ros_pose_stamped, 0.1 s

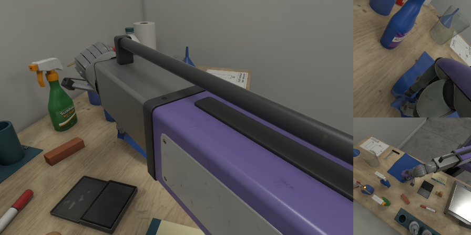R 583 -459 64, 0 7 -100, 10 -99 -7, 2, tips 15 36 124, 21 56 121, 3 52 125, -13 48 120, -28 50 106. Camera 278 4 405, 27 -82 -50, -95 -31 -1
pose: {position: {x: 0.5834, y: -0.4587, z: 0.0644}, orientation: {x: -0.998, y: -0.048, z: -0.001, w: 0.035}}
gripper: {position: 0.0023}
thumb: {thumb_x: 0.0148, thumb_y: 0.0363, thumb_z: 0.1239}
index: {index_x: 0.0212, index_y: 0.0557, index_z: 0.1213}
middle: {middle_x: 0.0032, middle_y: 0.0515, middle_z: 0.1247}
ring: {ring_x: -0.0125, ring_y: 0.0478, ring_z: 0.1198}
little: {little_x: -0.0280, little_y: 0.0504, little_z: 0.1063}

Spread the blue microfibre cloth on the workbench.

pose: {position: {x: 0.5833, y: -0.4976, z: 0.0828}, orientation: {x: -0.991, y: -0.111, z: 0.005, w: 0.074}}
gripper: {position: 0.0000}
thumb: {thumb_x: 0.0147, thumb_y: 0.0407, thumb_z: 0.1216}
index: {index_x: 0.0212, index_y: 0.0521, index_z: 0.1204}
middle: {middle_x: 0.0039, middle_y: 0.0491, middle_z: 0.1227}
ring: {ring_x: -0.0125, ring_y: 0.0481, ring_z: 0.1194}
little: {little_x: -0.0280, little_y: 0.0506, little_z: 0.1065}
